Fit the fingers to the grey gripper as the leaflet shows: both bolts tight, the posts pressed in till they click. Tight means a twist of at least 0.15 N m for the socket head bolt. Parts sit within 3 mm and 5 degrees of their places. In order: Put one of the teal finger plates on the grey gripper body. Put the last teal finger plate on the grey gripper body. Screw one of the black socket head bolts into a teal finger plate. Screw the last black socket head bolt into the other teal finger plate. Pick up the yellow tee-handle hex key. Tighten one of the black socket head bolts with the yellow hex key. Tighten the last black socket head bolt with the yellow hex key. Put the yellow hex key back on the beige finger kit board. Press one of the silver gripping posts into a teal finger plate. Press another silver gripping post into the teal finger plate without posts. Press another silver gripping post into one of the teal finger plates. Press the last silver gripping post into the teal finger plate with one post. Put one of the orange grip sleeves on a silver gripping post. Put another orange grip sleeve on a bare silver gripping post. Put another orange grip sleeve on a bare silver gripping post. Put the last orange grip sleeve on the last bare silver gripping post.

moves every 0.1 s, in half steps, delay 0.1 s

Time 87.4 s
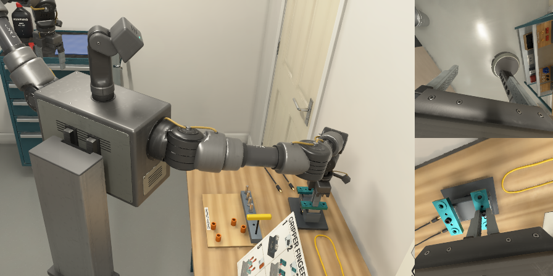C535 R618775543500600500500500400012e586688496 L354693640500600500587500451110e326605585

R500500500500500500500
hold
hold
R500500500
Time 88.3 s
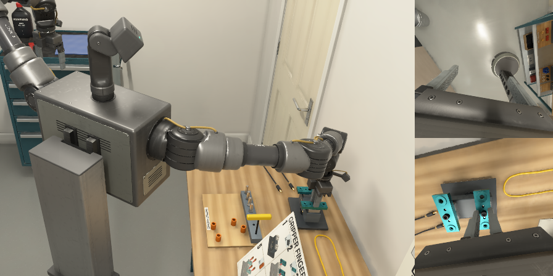C535 R618776544500600500520500402019e586687497 L354693640500600500587500451110e326605585

R500498498500380500500
R500500500500378500500
R500500498500376500500e503478507
R500500500500378500500
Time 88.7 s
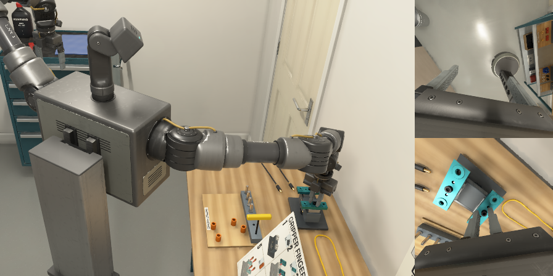C535 R618775543500600500583500445019e586683497 L354693640500600500587500451110e326605585

R500500500500376500500
R498500500500378500500
R500498502500378500500
R500500500500378500500
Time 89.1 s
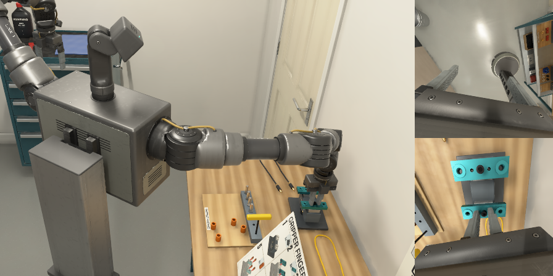C535 R618775543500600500597500526019e586679498 L354693640500600500587500451110e326605585

R500500500500378500500
R500500498500378500500
R500498500500378500500
R500500500500378500500e500496502
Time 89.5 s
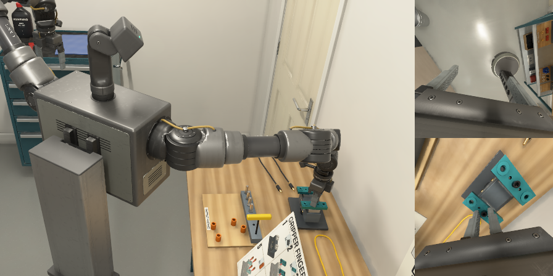C535 R618775543500600500545500589019e586676499 L354693640500600500587500451110e326605585

R500500500500378500500
R500500498500376500500e502504499
R500498500500378500500
R500500500500376500500e502502500
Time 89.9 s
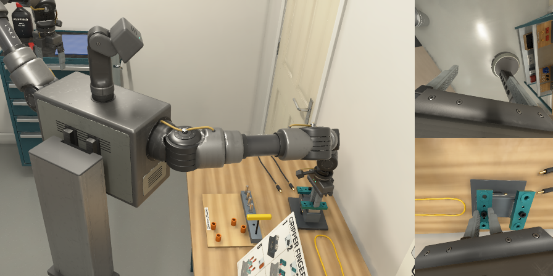C535 R618775544500600500465500594019e586675500 L354693640500600500587500451110e326605585

R500500500500376500500
R500500500500378500500e499506496
R500498500500376500500
R500500500500376502500e500504498
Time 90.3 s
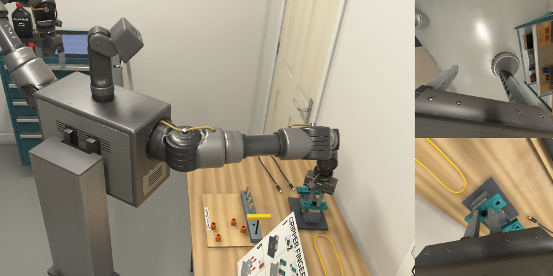C535 R618775544500600500407500536019e586675500 L354693640500600500587500451110e326605585

R500500500500378502500 Le500500500
R500500500500380500500e500504498
R500496502502394500500
R499504496500414500500
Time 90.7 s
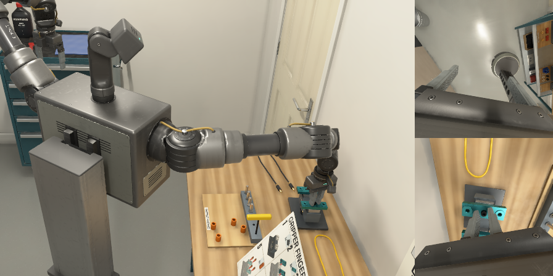C535 R618775544500600500411500454019e586674500 L354692640500600500587500451110e326604585

R500498500500448500500
R500500500500478500500
hold
hold
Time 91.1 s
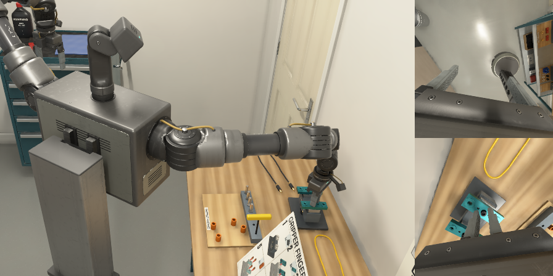C535 R618775543500600500436500423019e586674500 L354693640500600500587500451110e326605585

hold
R500500500500500500481
hold
hold
hold
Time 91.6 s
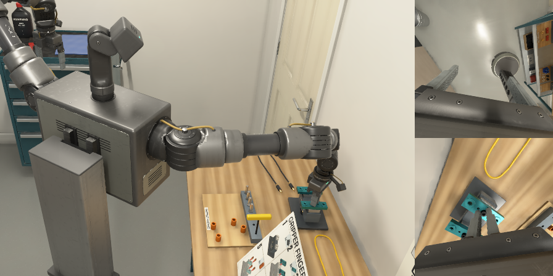C535 R618775543500600500436500423012e586675500 L354693640500600500587500451110e326605585

R500498500500518500500
R500500500500546500500
R500500500500578500500
R500500500500604500500
